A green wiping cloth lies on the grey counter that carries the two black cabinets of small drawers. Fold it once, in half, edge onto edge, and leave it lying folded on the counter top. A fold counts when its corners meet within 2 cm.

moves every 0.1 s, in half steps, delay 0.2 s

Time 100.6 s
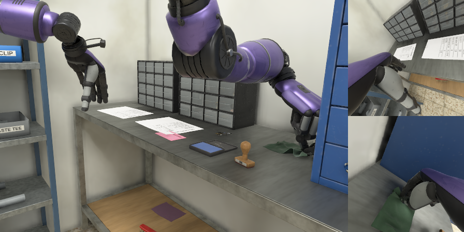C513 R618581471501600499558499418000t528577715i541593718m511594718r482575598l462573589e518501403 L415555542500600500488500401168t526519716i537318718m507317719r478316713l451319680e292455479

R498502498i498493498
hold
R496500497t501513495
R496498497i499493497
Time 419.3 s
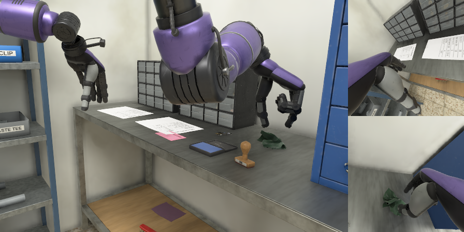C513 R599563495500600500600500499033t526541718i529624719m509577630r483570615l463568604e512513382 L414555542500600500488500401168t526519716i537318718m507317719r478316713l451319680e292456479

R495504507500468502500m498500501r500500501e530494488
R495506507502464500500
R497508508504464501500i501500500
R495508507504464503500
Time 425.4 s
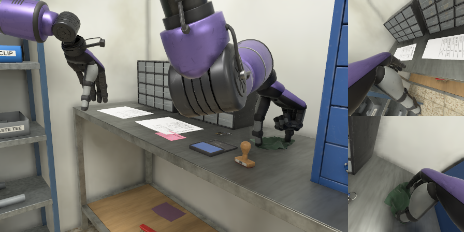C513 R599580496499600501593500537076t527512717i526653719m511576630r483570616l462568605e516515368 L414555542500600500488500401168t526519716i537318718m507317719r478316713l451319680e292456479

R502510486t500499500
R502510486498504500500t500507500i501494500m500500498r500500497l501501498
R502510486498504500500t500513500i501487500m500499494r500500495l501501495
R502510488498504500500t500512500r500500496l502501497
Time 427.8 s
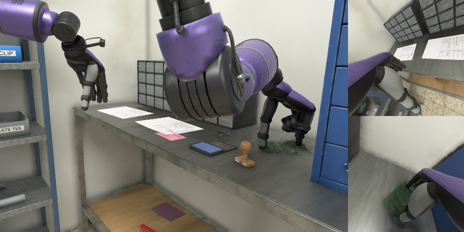C513 R602580488500600501596500527079t527509720i527654722m511576622r483570609l463570599e515516364 L414555542500600500488500401168t526519716i537318718m507317719r478316713l451319680e292456479

R499472496m500500495r499501495l500501496
R498466498t499491499i499508499m500500506r499500505l501498504
R500468498498500502500t500488499i500510499m500499513r500499507l500498505
R500472498m500501511
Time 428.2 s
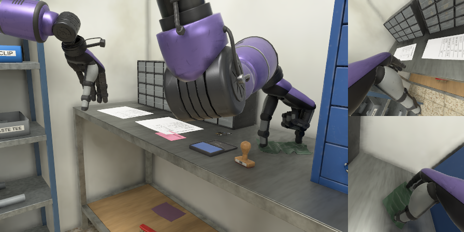C513 R602577487500600501596500527085t527506719i527659721m511576616r483571604l463571594e514516364 L414555542500600500488500401168t526519716i537318718m507317719r478316713l451319680e292456479

Ri500504499m500501506r500500504l500499503
Rr500500504l500500503
Rr500500504l501500503
R500490498r499501503l501500503
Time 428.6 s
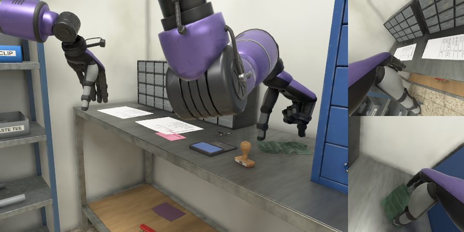C513 R602572487499600500596500527102t527494718i527669719m511576629r483570612l462569600e515516365 L414555542500600500488500401168t526519716i537318718m507317719r478316713l451319680e292456479

R500478498502500498500 L498498498
R500476500r500500501
R498486498500500500500
hold
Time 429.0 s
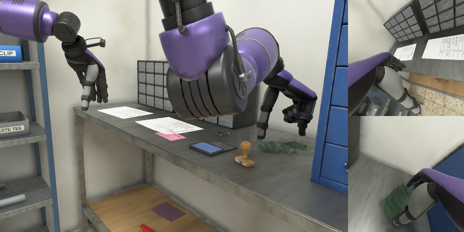C513 R602570487500600501596500527103t527494718i526669719m511576630r482570615l463569603e515516365 L414555542500600500488500401168t526519716i537318718m507317719r478316713l451319680e292456479

hold
hold
Rt500501500i500497501
R500498498500502500500t500506501i500492501m500500498r500501497l500500499
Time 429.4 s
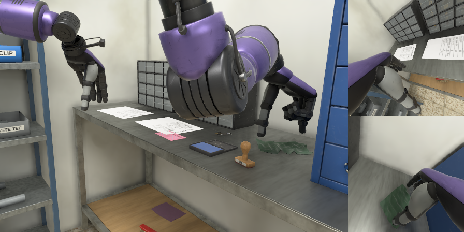C513 R602568487500600501596500527103t527494718i526669719m511576630r483570616l463569604e516516365 L414555542500600500488500401168t526519716i537318718m507317719r478316713l451319680e291456479

R501500496500506500500t500504500i500495500m500500501r499500500l500500501
R501502496500506500500t500503500i500497500m500500501r500500501
R501502496500506500500t500502499i500498499r500500501
R501502496500506500500t500503500i500496500
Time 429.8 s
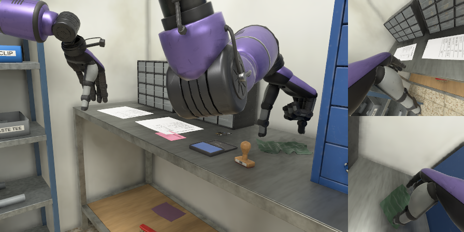C513 R603568487500600501597500525095t527498718i526663720m511576629r483571614l462569603e515516366 L414554542500600500488500401168t526519716i537318718m507317719r478316713l451319680e291456479

R501502496500506500500t500504500i500496500
R501502496500506500500t500504500i500495500
R501502496500506500500
R501502496500506500500t500504500i500495500
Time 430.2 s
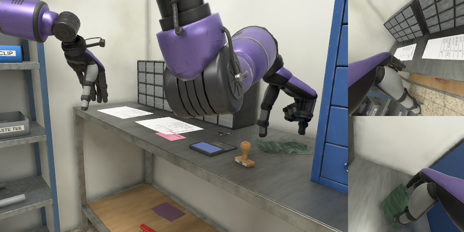C513 R603569487500600501598500521090t527501718i527659720m511576630r483571616l462569605e514516367 L414554542500600500488500401168t526519716i537318718m507317719r478316713l451319680e291456479

R501500496500506500500t499504500
R500500498500506500500t499508500i499495500
R500502498498506500500t500504500i500497500
R501502496498506500500t500504500i500495500
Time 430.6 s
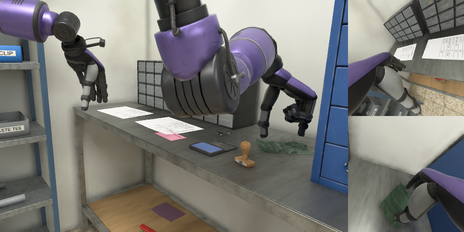C513 R603570487499600501599500516081t526507718i527653719m511576630r483571616l462569605e513516369 L414554542500600500488500401168t526519716i537318718m507317719r478316713l451319680e291456479

R501502496500506500500t500503500
R501502496500506500500t500504500i500495500
R501502496500506500500t500504500
R500500498500506500500t500507500i500495500
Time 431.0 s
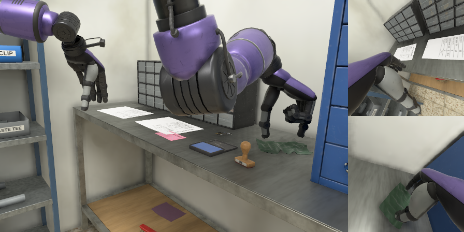C513 R603570486499600501599501512073t526512718i526648719m511576630r483571616l462569605e512516371 L414555542500600500488500401168t526519716i537318718m507317719r478316713l451319680e291456479

R500502498500506502500t500504500
R500502498t500504500i500495500
R501502496500506500500t500504500i500496500
R501500496500506500500i500495500
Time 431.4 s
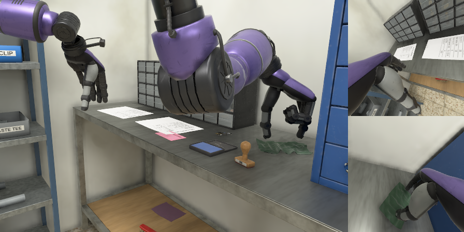C513 R604571486499600501600501507064t526519718i526642719m511576630r483571616l462569605e511516373 L414554542500600500488500401168t526519716i537318718m507317719r478316713l451319680e291456479

R498500498500506500500t500504500
R500500498498506500500t500504500i500495500
R501502496498506500500t500504500
R501502496500506500500t500508500i500495500
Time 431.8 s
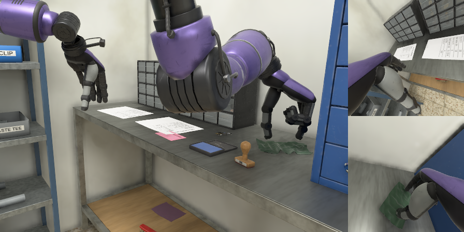C513 R604572486498600501600502502056t526524718i526636719m511576630r483571616l462569605e510516375 L414554542500600500488500401168t526519716i537318718m507317719r478316713l451319680e291456479

R501504496500506500500t500504500i500496500
R500502498500506500500t500504500i500495500
R498502498500506500500t500504500i500496500
R498500498500506500500t500505500i500495500
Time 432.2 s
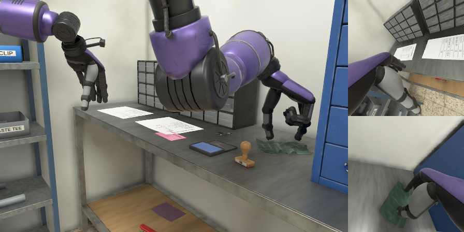C513 R604573486498600500600502498047t526530718i527631720m511576630r483571616l462569605e510515377 L414555542500600500488500401168t526519716i537318718m507317719r478316713l451319680e291456479

R498502498500506500500t500505500
R500502498500506500500t500506500i500495500
Rt500507500
R500502498t500506499i500495499m500500499r500500499l501500499
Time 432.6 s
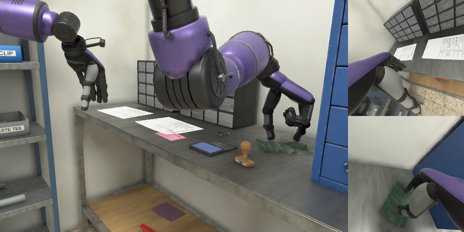C513 R604573486498600501600502494040t526535718i527626720m511576630r483571616l462569605e509515379 L414555542500600500488500401168t526519716i537318718m507317719r478316713l451319680e291456479

R498502498t501513498i501488498m500500495r500500496l501500496
R499502496t500506500i499496500m499500500r500500501l501500500
R499502496i499499501m500500502r500500502
Ri499501500r500500502
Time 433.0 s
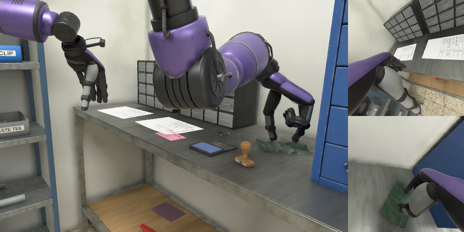C513 R604574486498600500600502492027t527545717i527619719m511576628r483570614l463569603e509515379 L414555542500600500488500401168t526519716i537318718m507317719r478316713l451319680e291456479

Rt501508498i501491498m500501497r500500497l500500497
R500500498t500501500i500499500m500501501r499500500l500499500
Rt500507499i500493499m500500498r500500498l500500498
Rt499499501i499501501m500500503r500500502l500500502
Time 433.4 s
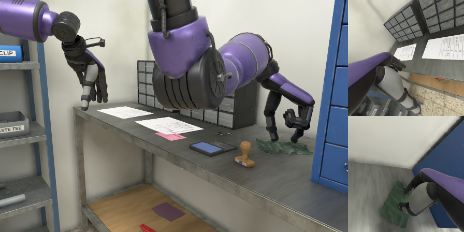C513 R604574486498600500600502492020t527549717i527616719m511576628r483570615l463569603e509515379 L414555542500600500488500401168t526519716i537318718m507317719r478316713l451319680e291456479

Rt500502500i500497500m499500501r500501500l501500500
R498498498t501510498i501491498m500500496r500501496l501501497
Rt500501500i500499500m500500501r500500501l501500500
Rt499495501i499503501m499500503l500500502
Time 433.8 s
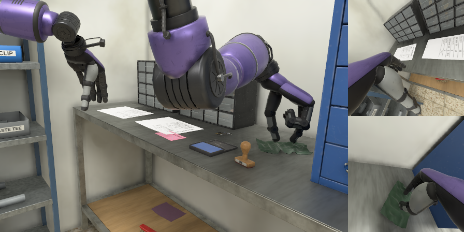C513 R604575486498600500600502492016t527552717i527614719m511576629r483570615l463568604e509515379 L414555542500600500488500401168t526519716i537318718m507317719r478316713l451319680e291456479

hold
Rl500500501
Ri500501500
Rm499501500
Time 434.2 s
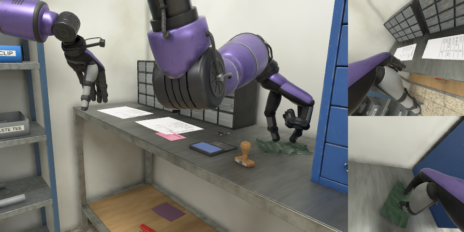C513 R604575486498600500600502492018t526551718i527613719m510576630r483570616l462569604e509515379 L414555542500600500488500401168t526519716i537318718m507317719r478316713l451319680e291456479

Rt500498500i501502500
R502504498m499500500
R506510499498502500500m499500500
R506514499i500501500m498500500
R504514499i501501500
R500512498i501501500m498500500
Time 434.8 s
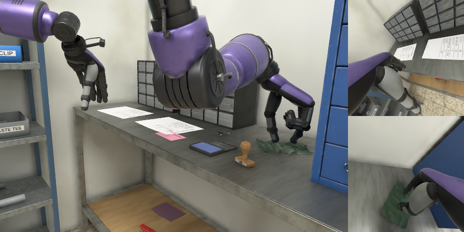C513 R605576486498600499600502491021t526549718i529615719m509577630r483570616l462569604e509515380 L414554542500600500488500401168t526519716i537318718m507317719r478316713l451319680e291456479

R500506498i501501500m498499499
R498502498m499499499
Rm500499499
Rt500502500i497501500m502500499r500500499
